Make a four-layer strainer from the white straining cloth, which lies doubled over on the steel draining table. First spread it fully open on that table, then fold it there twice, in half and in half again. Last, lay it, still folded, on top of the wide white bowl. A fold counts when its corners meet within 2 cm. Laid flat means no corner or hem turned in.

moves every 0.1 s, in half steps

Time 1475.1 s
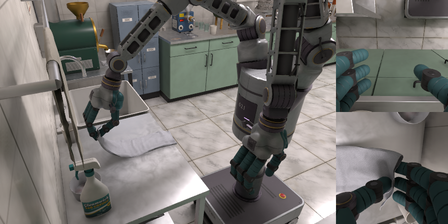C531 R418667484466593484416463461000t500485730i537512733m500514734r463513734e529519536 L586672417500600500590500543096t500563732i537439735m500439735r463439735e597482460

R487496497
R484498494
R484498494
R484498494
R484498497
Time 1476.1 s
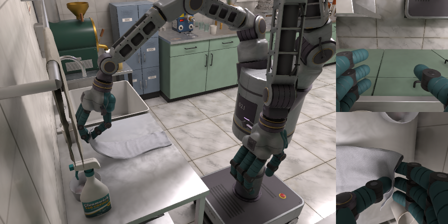C531 R409668480466593484416463461000t500485730i537512733m500514734r463513734e526528534 L586672417500600500590500543096t500563732i537439735m500439735r463439735e597482460

R485498495
R490496499
hold
hold
hold
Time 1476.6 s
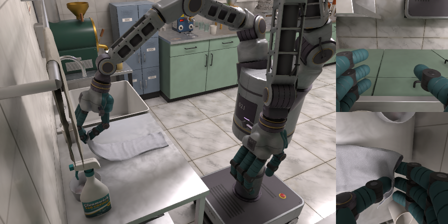C531 R407668479466593484416462461000t500485730i537512733m500514734r463513734e525530534 L586672417500600500590500543096t500563732i537439735m500439735r463439735e597482460

hold
hold
hold
R503496503501500498500
Le505502491
Le516500482
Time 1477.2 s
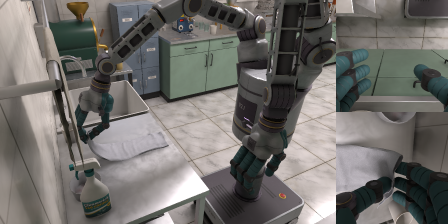C531 R407668479466593484416463461000t500485730i537512733m500514734r463513734e525530534 L586672417500600500590500543096t500563732i537439735m500439735r463439735e598482460

Le518500479
R500496503 Le518500479
Le518500479
Le517502478
Le516502479
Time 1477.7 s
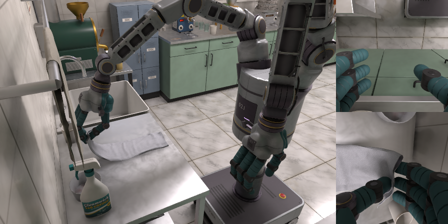C531 R407668479466593484416463461000t500485730i537512733m500514734r463513734e525531534 L586672417500600500590500543096t500563732i537439735m500439735r463439735e604481455

Le516502479
Le517502480
Le517502480
Le517504480
Le516504479
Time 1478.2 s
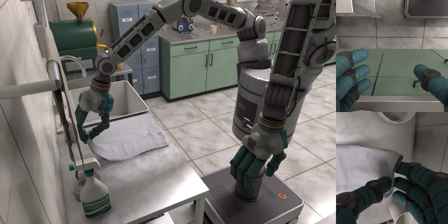C531 R407668479466593484416463461000t500485730i537512733m500514734r463513734e525531534 L586672417500600500590500543096t500563732i537439735m500439735r463439735e610480450

Le514504481
Le516504482
Le517506480
Le516506479
Le516506479
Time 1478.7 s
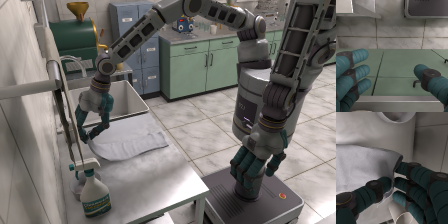C531 R407668479466593484416463461000t500485730i537512733m500514734r463513734e525531534 L586672417500600500590500543096t500563732i537439735m500439735r463439735e615480446

Le517506480
Le517506480
Le518506479
Le517508478
Le517508478
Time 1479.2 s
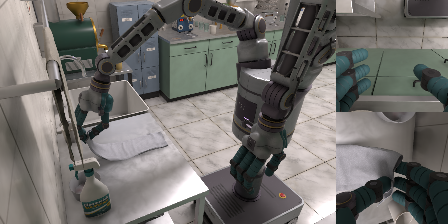C531 R407668479466593484416463461000t500485730i537512733m500514734r463513734e525531534 L586672417500600500590500543096t500563732i537439735m500439735r463439735e620481442

Le520508477
Le520508477
Le520510477
Le521510476
Le522512474
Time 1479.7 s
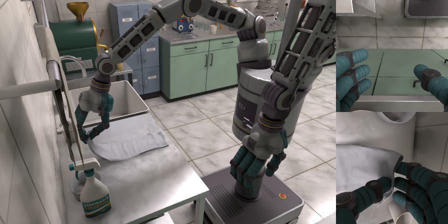C531 R407668479466593484416463461000t500485730i537512733m500514734r463513734e525531534 L586672417500600500590500543096t500563732i537439735m500439735r463439735e626482438

Le522512474
Le524512476
Lt500499500r500501500e524514476
L487496524499500502500t500494500i500506500m500506500r500506500e505508488
L464498554498500506500t500488500i500512500m500512500r500512500e471500512
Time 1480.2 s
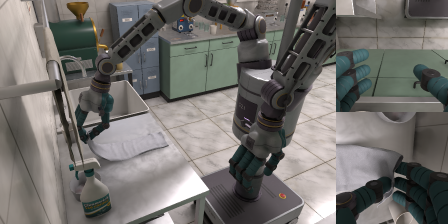C531 R407668479466593484416463461000t500485730i537512733m500514734r463513734e525531534 L584672420499600500590501543091t500560732i537441735m500441735r463442735e632483433

L446498578496500507500i500512500m500512500r500512500e441494531
R500498506 L444498586496502507500t500498500i500501500m500501500r500501500
L445498585496502507500t500494499i500503500m500503500r500503500e431494543
R503496503 L446500583496500507500t500498500i500501500m500501500r500501500e438500538
L446500583498500506500t500494499i500504499m500505499r500504499e441504534
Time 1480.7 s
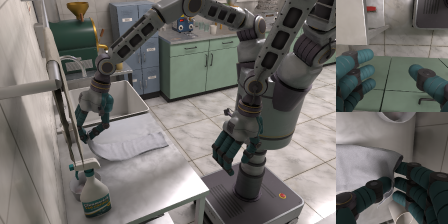C531 R407668479466593484416463461000t500485730i537512733m500514734r463513734e524530534 L569672441493600496590508543073t500551732i537450735m500450735r463450735e617481445

L445502585498500506500t500499500i500502500m500503500r500503500e445508529
R500496503 L447504586498500509500t500497500i500502500m500502500r500502500e440508538
L447504586498500509500t500501500e434508549
L447502586498502509500e438508547
L448504587498502509500
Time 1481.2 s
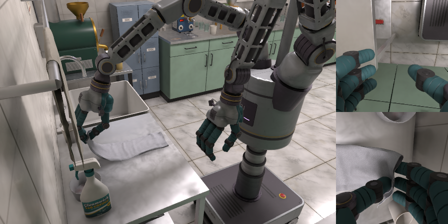C531 R407668480466593484416463461000t500485730i537512733m500514734r463513734e525530534 L554674463487599493590515542069t500550732i537452734m500452735r463452734e601481457

L449506586498500509500
L448504585498500509500
L447504586498500509500e450526521
L445506588498502509500e447528528
L445508590499502510500e444532531
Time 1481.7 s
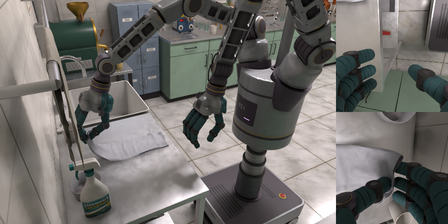C531 R407668480466593484416463461000t500485730i537512733m500514734r463513734e525531534 L540676485481598489588522541070t500550732i537452734m500452735r463452734e589487464

L444510592498500511500e440534535
L444510595498500511500
L444514595496502510500
L444514595498502509500
L446516593499502510500e443542559
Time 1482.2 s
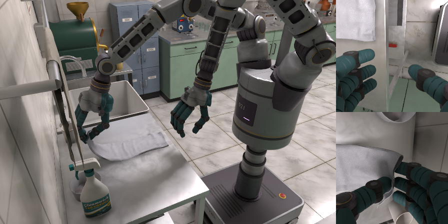C531 R407668480466593484416463461000t500485730i537512733m500514734r463513734e525530534 L525681510474596486586530541070t500550732i537452734m500452735r463452734e573496478

L447518592498502511500
L447520592498502511500
L451520587498502509500
L454522577498502509500
L461522567499502510500e460556521
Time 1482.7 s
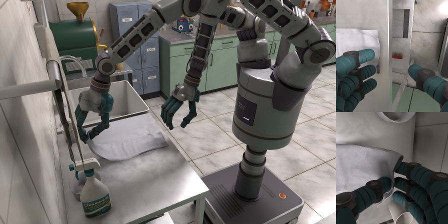C531 R407668480466593484416463461000t500485730i537512733m500514734r463513734e525530534 L512687533467593483584537539070t500550732i537452734m500452735r463452734e560506496

L468520552e463562491
L474520539500502506500e466564478
L477520530500502506500e470562474
L481522528e471564472
L483520525500500506500e474564469
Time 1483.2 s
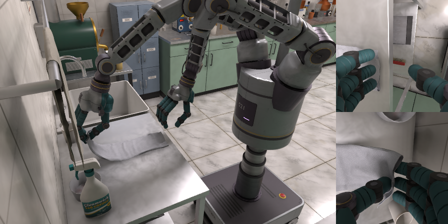C531 R407668480466593484416463461000t500485730i537512733m500514734r463513734e525530534 L505693543464592482583540539070t500550732i537452734m500452735r463452734e552522495

L483520522e477556480
L489524519502502504500
L490522515502502504500
L495522509
L497514503
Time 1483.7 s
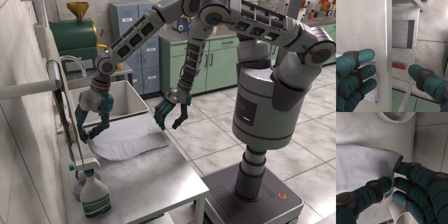C531 R407668480466593484416463461000t500485730i537512733m500514734r463513734e525530534 L501700548463591481582542539070t500550732i537452734m500452735r463452734e547532496

L500504500
hold
hold
hold
hold
hold
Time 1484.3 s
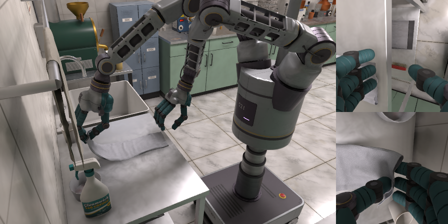C531 R407668480466593484416463461000t500485730i537512733m500514734r463513734e525530534 L501700548462591482582542538070t500550732i537452734m500452735r463452734e547533496

L504498495
hold
hold
L501496498
hold
L501496498500500503500
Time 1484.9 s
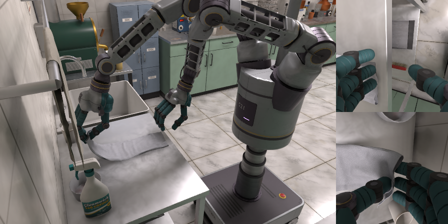C531 R407668480466593484416463461000t500485730i537512733m500514734r463513734e525530534 L501700547462591482582542539070t500550732i537452734m500452735r463452734e547533495

L503502500501500508500
L503508500500500516500
L503512500499498520500
L502510501499498520500
L500508503500500518500
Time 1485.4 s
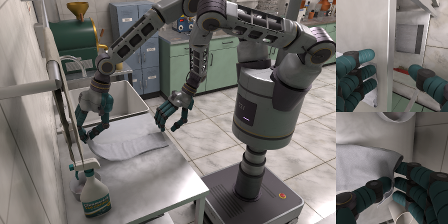C531 R407668480466593484416463461000t500485730i537512733m500514734r463513734e525530534 L500703547450584481575553539070t500550732i537452734m500452735r463452734e545538498

L500508503500500516500
L502508501501500514500
L503508503499500513500
L503506500
L503506500499500504500
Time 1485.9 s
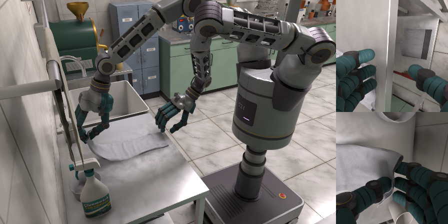C531 R407668480466593484416463461000t500485730i537512733m500514734r463513734e525530534 L500705548442579481569561539070t500550732i537452734m500452735r463452734e543544501

L501506498500500503500
L501506498
L501504498
L503502500
L504502498
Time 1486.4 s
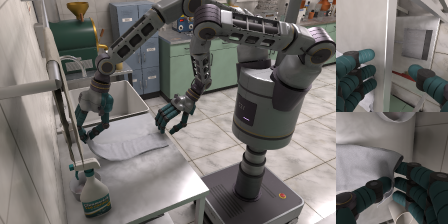C531 R407668480466593484416463461000t500485730i537512733m500514734r463513734e525530534 L500707548441579481569561539070t500550732i537452734m500452735r463452734e542547501

L504502498
L503500500
hold
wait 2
L501500498
L498502496
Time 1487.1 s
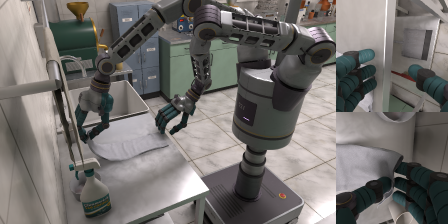C531 R407668480466593484416463461000t500485730i537512733m500514734r463513734e525530534 L500708548441579481569561539070t500550732i537452734m500452735r463452734e542548501

hold
hold
hold
L503498500
L503500500
hold
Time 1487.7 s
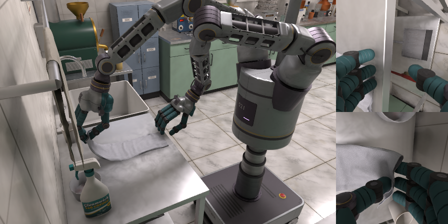C531 R407668480466593484416463461000t500485730i537512733m500514734r463513734e525530534 L499709547441579481569561539070t500550732i537452734m500452735r463452735e542548501

hold
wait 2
L503500500
hold
L501500498
L501500498
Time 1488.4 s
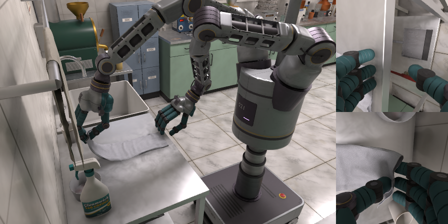C531 R407668480466593484416463461000t500485730i537512733m500514734r463513734e525530534 L499709547441578481569561539070t500550732i537452734m500452735r463451735e542549501

hold
Lr500502500
hold
Lr500503500
hold
L502498501
L499498504r500503500
L499498507r500504500
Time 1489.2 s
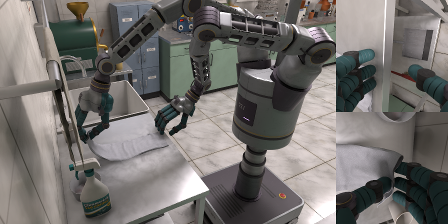C531 R407668480466593484416463461000t500485730i537512733m500514734r463513734e525531534 L499709548441578481569561539070t500550732i537452734m500452735r463451735e542549502

L499498507
L499498507
L499500507e499502504
L499500507
L499500507r500504499
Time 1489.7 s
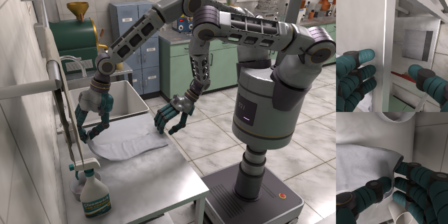C531 R407668480466593484416463461000t500485730i537512733m500514734r463513734e525530534 L498709550441578481568562539070t500550732i537452734m500452735r463451735e542549504

L500500506
L500498506
L499498507
L499500507r500504500
L499500507
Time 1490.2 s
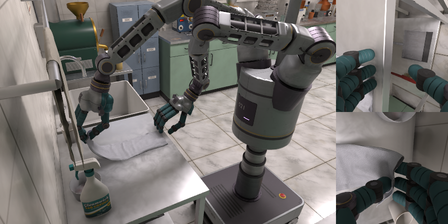C531 R407668480466593484416463461000t500485730i537512733m500514734r463513734e525530534 L497709551441578481568562539070t500550732i537452734m500452735r463452734e542549505

L500500506
hold
L502500501
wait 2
L503490500
L503482500
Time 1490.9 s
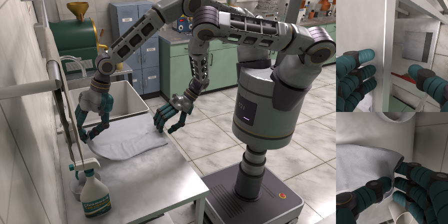C531 R407668480466593484416463461000t500485730i537512733m500514734r463513734e525530534 L497709552441578481569562539070t500550732i537452734m500452735r463453735e542549506

L504476498
L504476495r500498500
L504478493r500497500
L505480488
L507482474503500500500
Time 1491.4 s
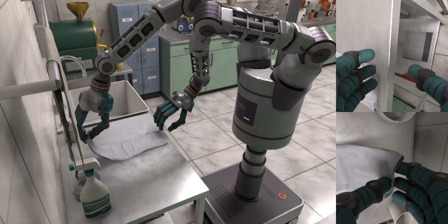C531 R407668480466593484416463461000t500485730i537512733m500514734r463513734e525530534 L498704551441579481569561539070t500550732i537452734m500452735r463453735e543544503

L510482458506500500500
L513484440510502498500
L513484430510502498500e521488391
L513484424510500498500e526500372
L515486425510500498500e533512364
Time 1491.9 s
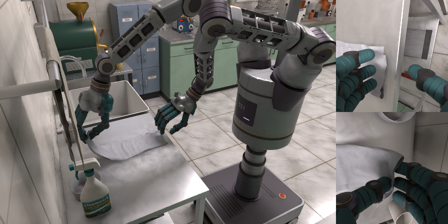C531 R407668480466593484416463461000t500485730i537512733m500514734r463513734e525531534 L500700536442581488570557543070t500550732i537452734m500452735r463453735e547540480

L512488434510500498500e538516371
L513492445507500498500e534510400
L509494463506500500500e524504442
L506496478
R503496503 L505504488
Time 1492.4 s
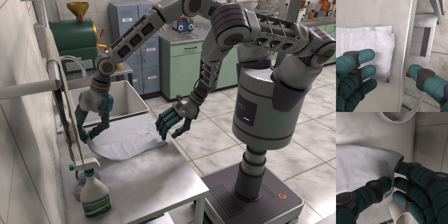C531 R407668480466593484416463461000t500485730i537512733m500514734r463513734e525530534 L502699524443582493571553546070t500550732i537452734m500452735r463453735e554541459

L505508494
L504510495e498522490
L503510497e500530482
L503510500e503534476
R503496500 L502508501e503534479
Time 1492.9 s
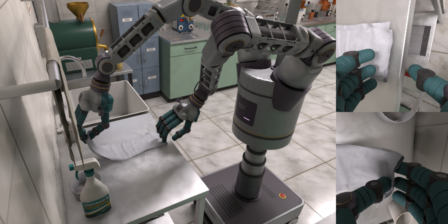C531 R407668480466593484416463461000t500485730i537512733m500514734r463513734e525530534 L503702523444582493571553546070t500550732i537452734m500452735r463453735e555546455

L499506504
L499504507
L502504507
L500504506
L500504503
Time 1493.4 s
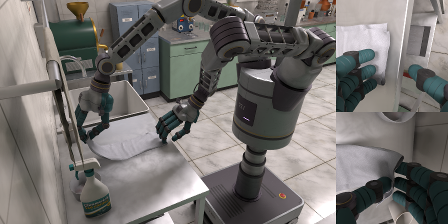C531 R407668480466593484416463461000t500485730i537512733m500514734r463513734e525530534 L502704524443582493571553546070t500550732i537452734m500452735r463453735e554550455

L500504503
L500502503
L502502504
L502500504
L500500503
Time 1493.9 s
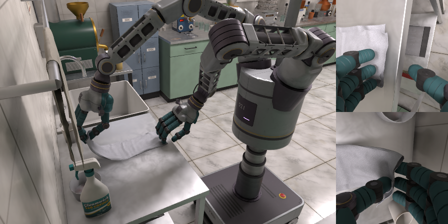C531 R407668480466593484416463461000t500485730i537512733m500514734r463513734e525530534 L502706525443582493571553546070t500550732i537452734m500452735r463453735e553552456

L500500500
L503500500
hold
hold
hold
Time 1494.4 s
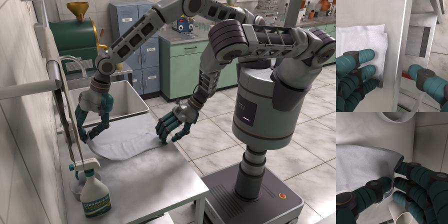C531 R407668480466593484416463461000t500485730i537512733m500514734r463513734e525530534 L502706525443582493571553546070t500550732i537452734m500452735r463453735e553552456

L502478501499498492500t500496500i500505500m500505500r500505500
L502458501497498482500
L502444504497496476500t500495500i500505500m500505500r500505500
R503496503 L503446505497496476500t500495500i500505500m500504500r500504500
L500454506497496473500t500495500m500503500r500503500
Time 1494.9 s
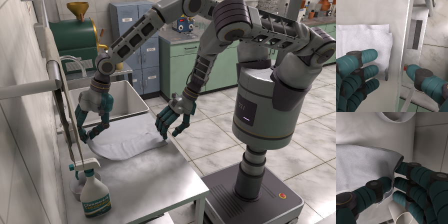C531 R407668480466593484416463461000t500485730i537512733m500514734r463513734e525530534 L503696525457590489578542547058t500545732i537459734m500459735r463459734e555537460

L497462503497494473500t500498500i500501500
L497472503500490476500t500499500i500501500
L499482502502486483500t500498500i500501500m500502500r500501500
L497492500505478488500t500495499i500503499m500503499r500503499
L496494499505468494500t500499500i500500501m500501500r500501500
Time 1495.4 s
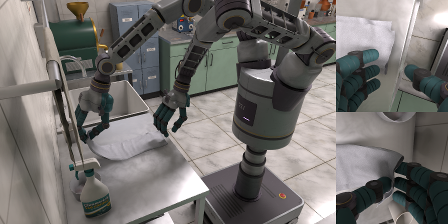C531 R407668480466593484416463461000t500485730i537512733m500514734r463513734e525530534 L502692525475596486576528558051t500541731i537461734m500462734r463461734e556529465

L493496496507464498500i500499500m500499500r500499500
L494496495508462499500
L492496491508462497500
L489496491508464497500
L488496492508464499500
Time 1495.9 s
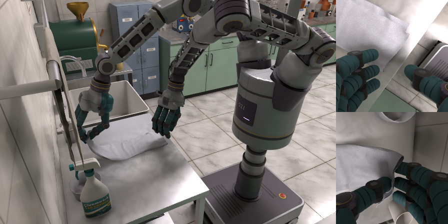C531 R407668480466593484416463461000t500485730i537512733m500514734r463513734e525530534 L499692523483597486552521583053t500542731i537460734m500460734r463460734e556531464

L488496492508464499500
L488496492507462498500
L489496491507462498500
L489496491507464498500
L488496490508464499500
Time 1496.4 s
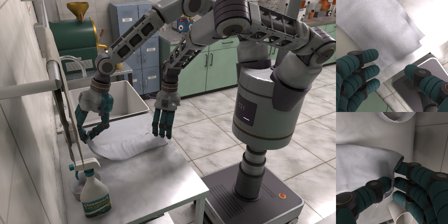C531 R407668480466593484416463461000t500485730i537512733m500514734r463513734e525530534 L496692521490599487520514597053t500542731i537460734m500460734r463460734e555533463

L486496488508462499500e501522480
L486496488510462498500
L486496488508464497500
L486496488507464498500
L488498490508464499500
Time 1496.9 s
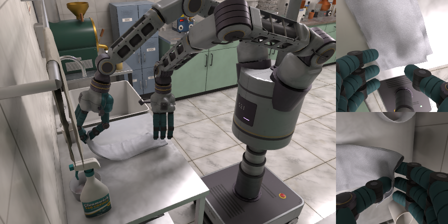C531 R407668480466593484416463461000t500485730i537512733m500514734r463513734e525530534 L492692519496600492485507599053t500542731i537460734m500460734r463460734e556537459

L486496488508464499500
L486496488507466498500e502520483
L488496490507468498500e500522484
L489498491506472500500e501518487
L492498493506478500500e501514490
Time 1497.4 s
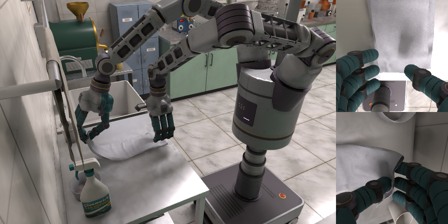C531 R407668480466593484416463461000t500485730i537512733m500514734r463513734e525530534 L489692516500600498457501590053t500542731i537460734m500460734r463460734e557540455

L494496495503484500500e501514490
L498496496503488500500e500510494
L500500497502492501500
L500502500
L502508501
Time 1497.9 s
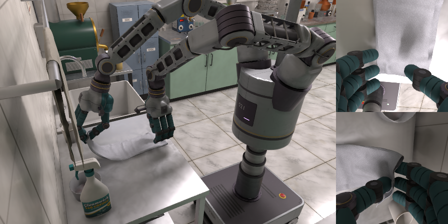C531 R407668480466593484416463461000t500485730i537512733m500514734r463513734e525530534 L488692515500600500450500586053t500542731i537460734m500460734r463460734e557540454

L502514501
L502518501
L502516501
L502510501
L500506503e494524498
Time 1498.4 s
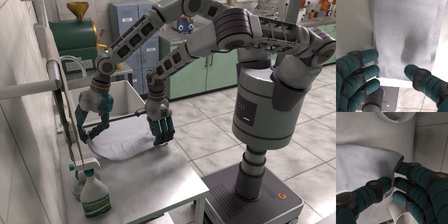C531 R407668480466593484416463461000t500485730i537512733m500514734r463513734e525530534 L487697516500600500450500586053t500542731i537460734m500460734r463460734e556543455

L502504504e496518499
L502506504e495514503
L500504503e495514503
L499502504
L500502503
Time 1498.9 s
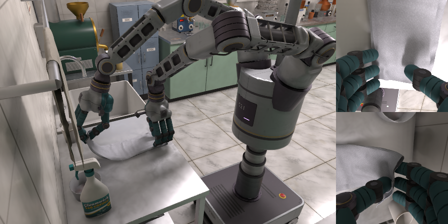C531 R407668480466593484416463461000t500485730i537512733m500514734r463513734e525530534 L487699517500600500450500586053t500542731i537460734m500460734r463460734e555545456

L502504504
L502504504
L502502504
L502500501
hold
